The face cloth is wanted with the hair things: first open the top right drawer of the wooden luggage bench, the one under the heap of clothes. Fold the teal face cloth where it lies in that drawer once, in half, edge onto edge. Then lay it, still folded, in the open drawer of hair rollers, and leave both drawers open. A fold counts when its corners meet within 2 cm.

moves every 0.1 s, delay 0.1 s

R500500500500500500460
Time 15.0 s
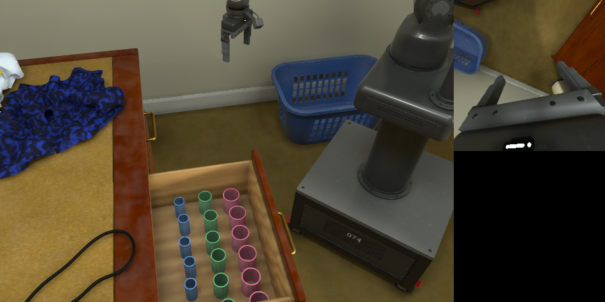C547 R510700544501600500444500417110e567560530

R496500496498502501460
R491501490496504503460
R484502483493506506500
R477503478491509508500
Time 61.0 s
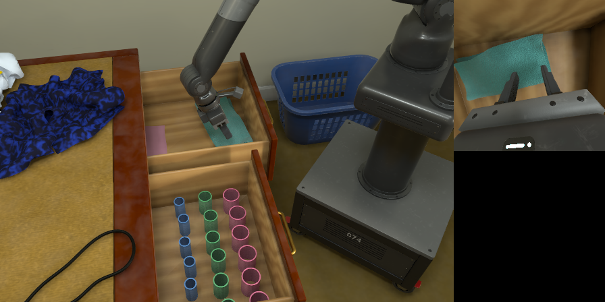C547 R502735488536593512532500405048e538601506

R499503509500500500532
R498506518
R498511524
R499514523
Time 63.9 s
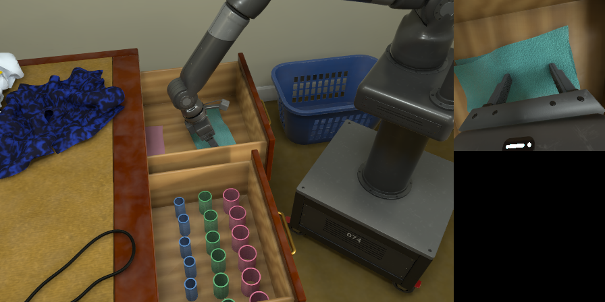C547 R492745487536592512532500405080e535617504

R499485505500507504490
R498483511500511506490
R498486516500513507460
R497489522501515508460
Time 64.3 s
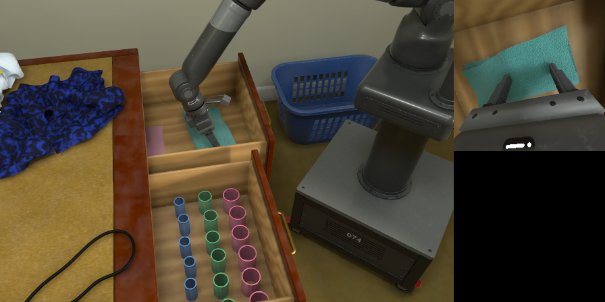C547 R492741489533594509523501403080e536610507

R498494525501517508460
R498497526500517508460
R498498527500517509460
R498498527501517509460
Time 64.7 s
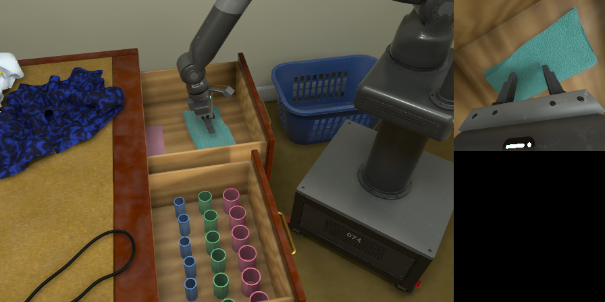C547 R491738499523597503499504400050e538602513

R499498527501516508466
R499498527500516508500
R498498528500517509500
R498498524501516508500
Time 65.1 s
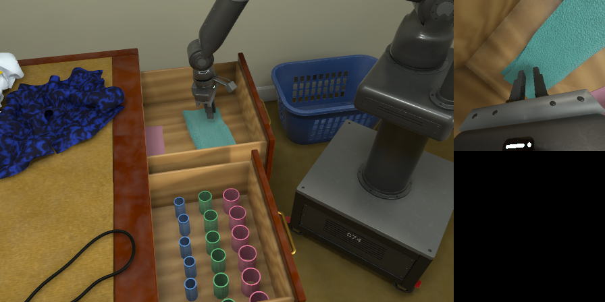C547 R490737511511599500474503403014e541596519

R499500520501515507500
R501505517500510505500
R502510517500504503500
R503514512
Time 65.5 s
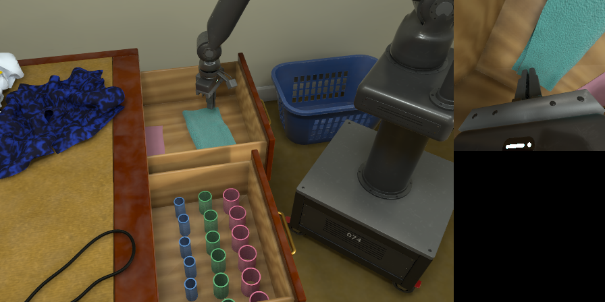C547 R489737519501600500456500410004e542593522

R504516508
R503514506
R502511505
R502510503
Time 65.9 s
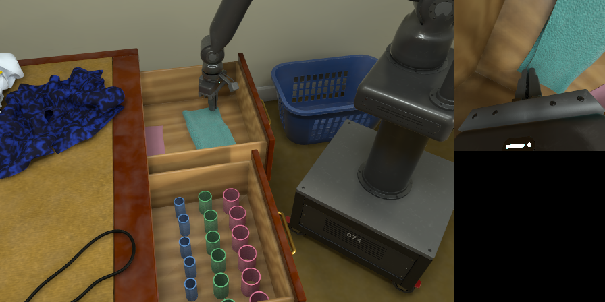C547 R491744524499600500454500411004e541597525

R503510502
R502507502
hold
hold
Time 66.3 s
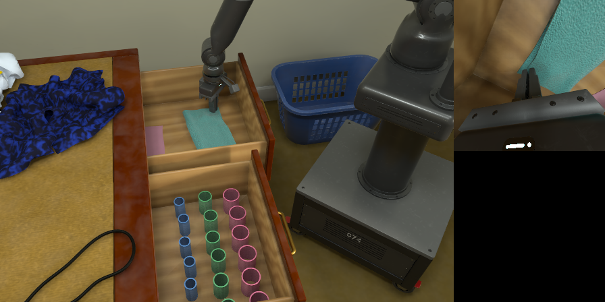C547 R491746525499600499454499411004e540599526

hold
R502498501501501499540
R502489500501500499540
R500482494500497499540
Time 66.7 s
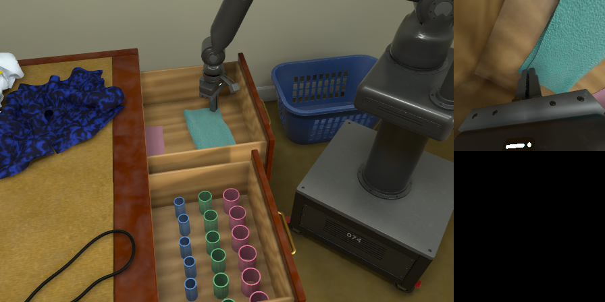C547 R491745525499600500454499411004e541599526

R498478487500494498540
R496480481500490497540
R496484479500488496536
R497489482499489497500
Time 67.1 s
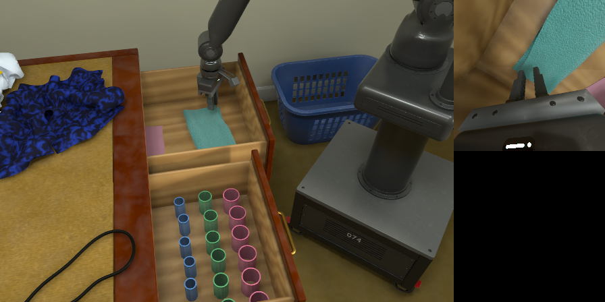C547 R490737519503600500464501407023e542593523

R498492486499492498500
R499496493
R500498497500499499500
hold
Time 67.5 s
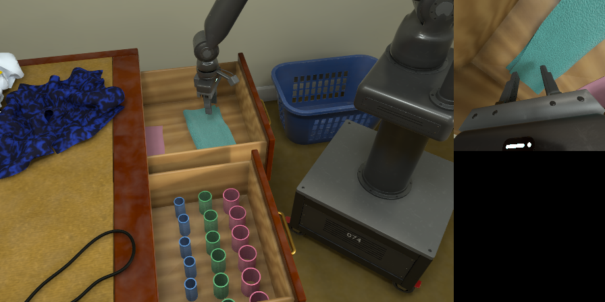C547 R490734514505600499473501404046e543592521

hold
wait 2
R499503505500505501496
R498507509501511502500
R497509512501515503500
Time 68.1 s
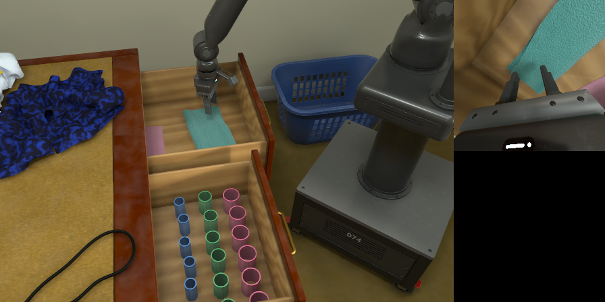C547 R490735516505600499468501405046e543592521

R497509511501515504500
R498511511501512503500
R499512508500509502500
R500514506500505501500
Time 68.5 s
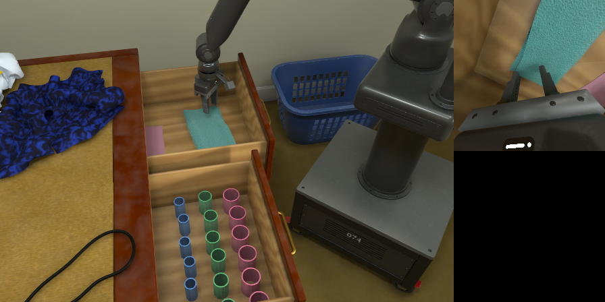C547 R488740520501600500450500413042e541595521

R500514504
R500509501
hold
hold
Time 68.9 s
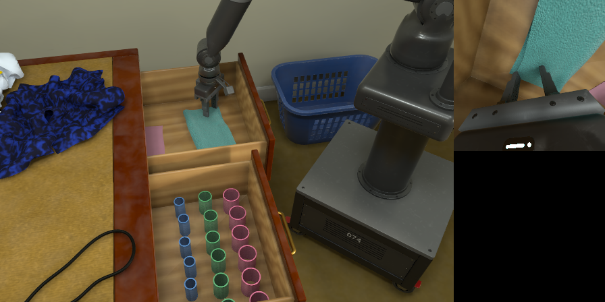C547 R488744521500600500448500415042e540599521

hold
R500501500
R500503500
R501504500
R500503500
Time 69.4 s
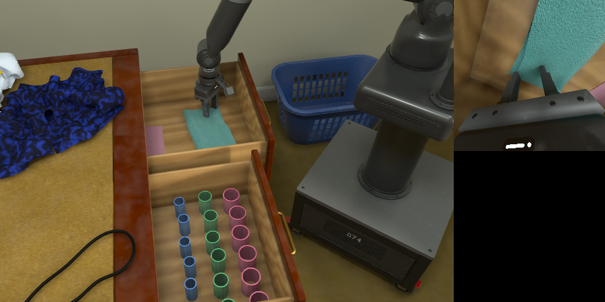C547 R488745521500600500448500415042e540599521

R500502500
R500502500
R500502500
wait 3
R500502500500500500490
R500502500500500500490
R500502500500500500490
hold
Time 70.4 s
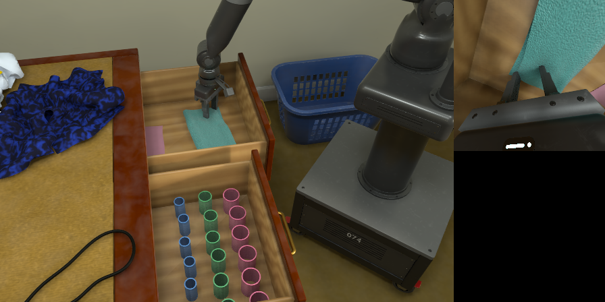C547 R488746521500600500448500415042e539600521

hold
R501502500500500500490
R501502501500500500490
R501502501500500500490
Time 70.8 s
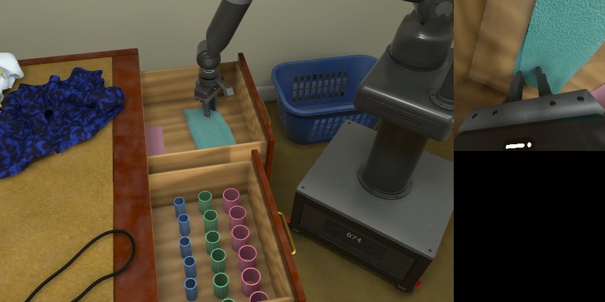C547 R488746521500600500448500415023e539600521

R501502500500500500490
R501503500500500500493
R501503500500500500494
R500502500
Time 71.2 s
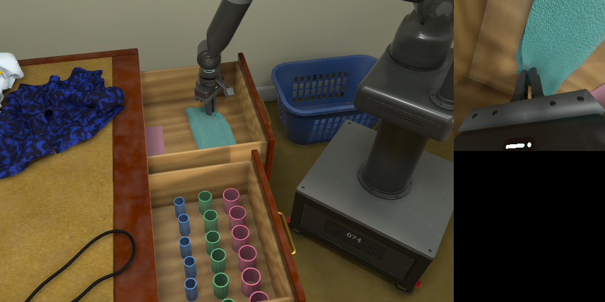C547 R488746521500600500448500415007e539600522

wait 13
R501503500
hold
R501502500
hold
hold
hold
hold
hold
hold
R500503500
hold
R501502500
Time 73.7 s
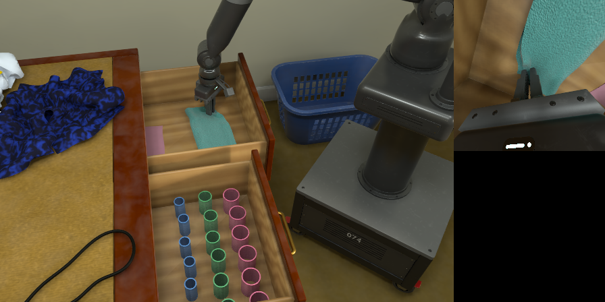C547 R488746521500600500448500415006e539600522

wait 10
R500503500
hold
R501502500
hold
hold
R500500500500500500532
hold
hold
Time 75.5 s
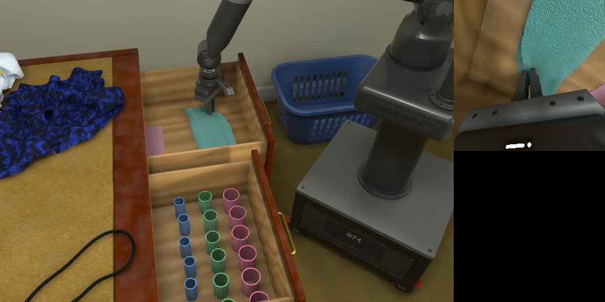C547 R488746521500600500448500415006e540600522

hold
hold
hold
hold
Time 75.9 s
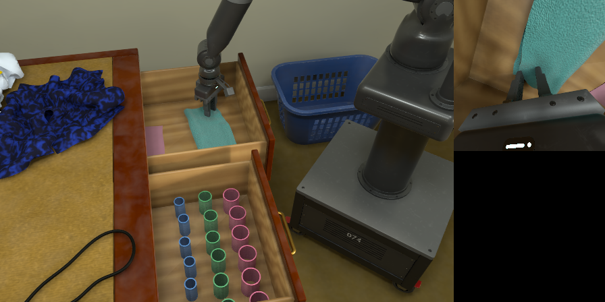C547 R488746522500600500448500415031e540600522

hold
R500499500500500500508
R501490499
R501482497500499499500
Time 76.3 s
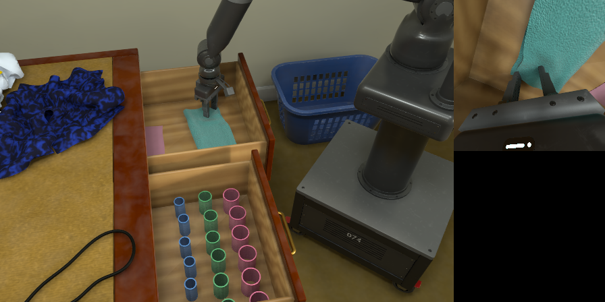C547 R488745522500600500448500415038e540600522

R501479492500494499500
R503481487500488498500
R503484482499485497500
R504488479499484496500
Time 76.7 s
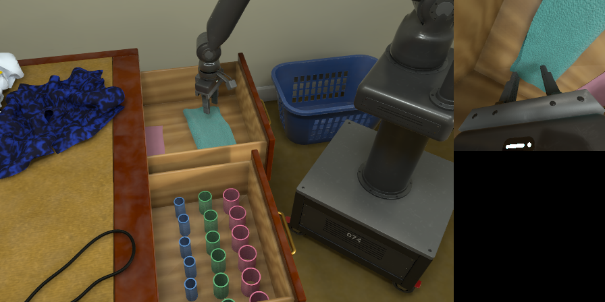C547 R489737517502600500458501409046e542593521

R503491483499486497500
R502493487499489498500
R502496493500494499500
hold
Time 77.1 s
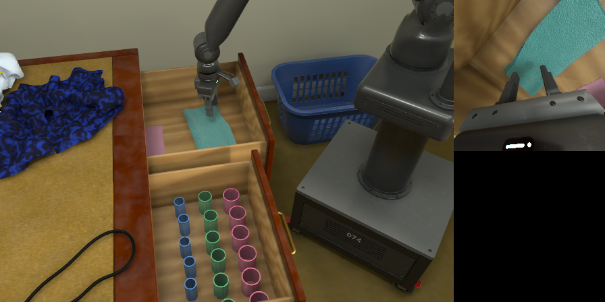C547 R490733511506600499476500403046e543591519

hold
hold
R501500493500496499503
R502500484500492498500
R503500474500487497500
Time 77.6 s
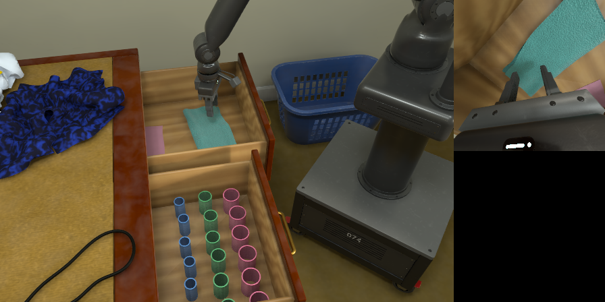C547 R491733510506600499477501403046e543591518

R504499469500484497500
R504499467500483497500
R504500466500483496500
R504500466500482496500
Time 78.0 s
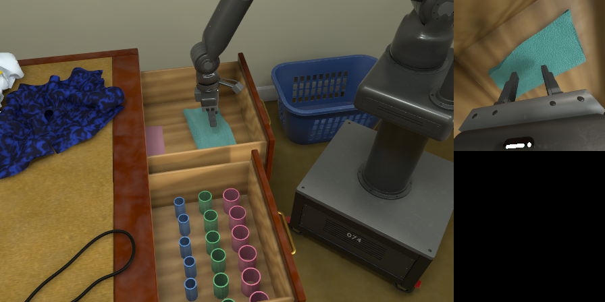C547 R492733497510599501500501400049e542592512

R505500468500482496500
R504501474500484497500
R503504481500486497500
R504512486500492498500
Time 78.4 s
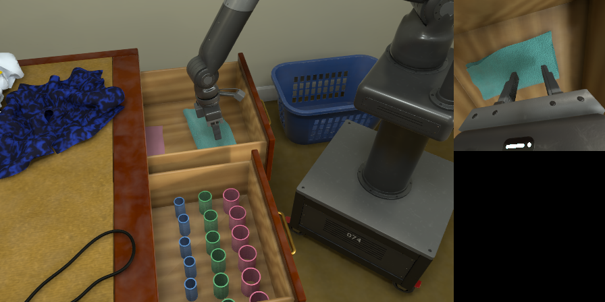C547 R494733484515599505526501403049e541594505

R505519489
R504521494
R503519498
R502512500
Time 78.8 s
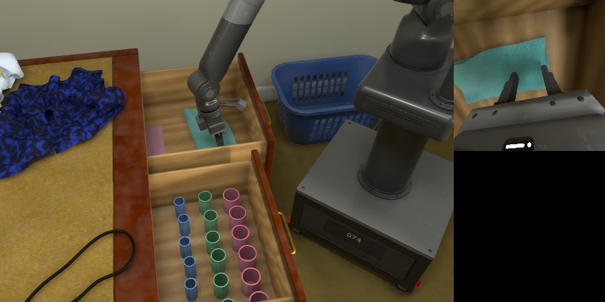C547 R496740479517598506533500406049e539600502

hold
hold
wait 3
R500499501
hold
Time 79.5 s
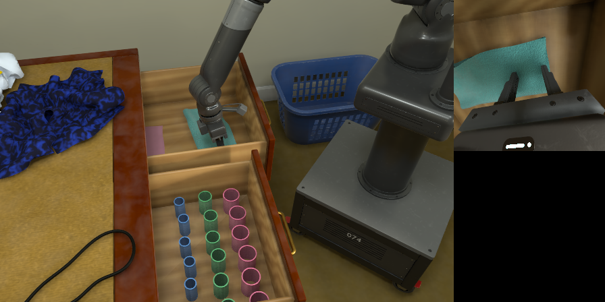C547 R497743479516598506533500405049e538602501

hold
hold
R500502500
R501506502
R501508502
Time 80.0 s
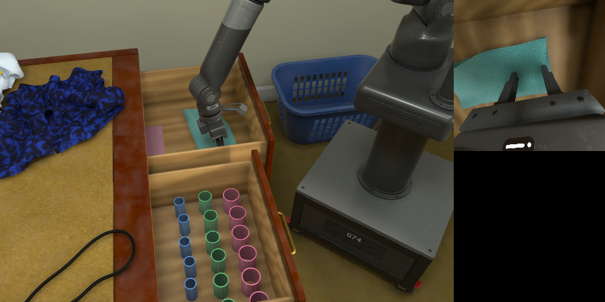C547 R497743480516598506533500405049e538602502

R501506501
R501504500500500500497
R501504501500500500496
R501503501500500500509
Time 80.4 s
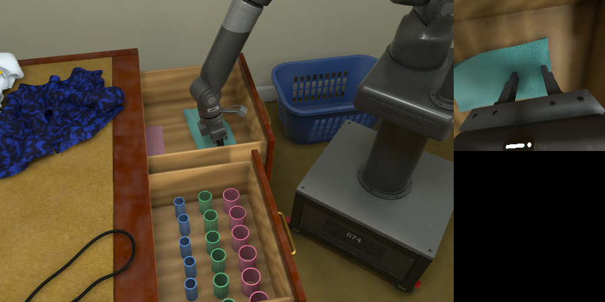C547 R497746480516599506533500405049e538604502

hold
hold
R501503500
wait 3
R501503500500500500490
R501503500500500500490
R501503500500500500490
hold
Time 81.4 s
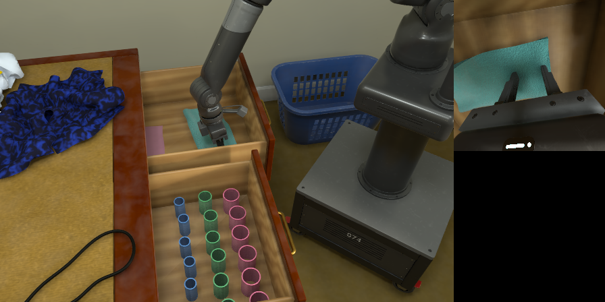C547 R497746480516599505533500405048e538604502

hold
R501503500500500499490
R501503500500500499490
R501503500500500500490
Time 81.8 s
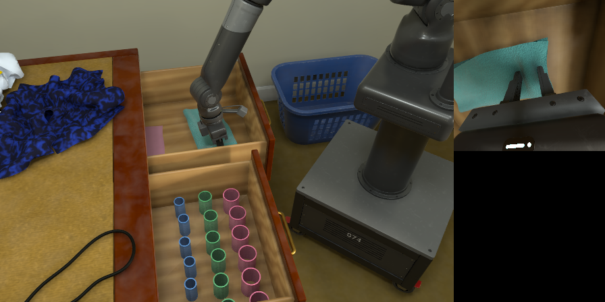C547 R497746480516599505533500405029e538604502

R501503500500500500490
R501503500500500500490
R501503501500500500491
R501503501500500500493
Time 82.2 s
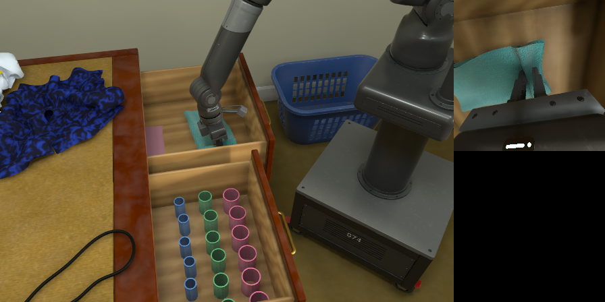C547 R497746480516599505533499405014e538604502

R501503500501500499493
R501503500501500499495
R501503500500500500495
R501503500500500500495
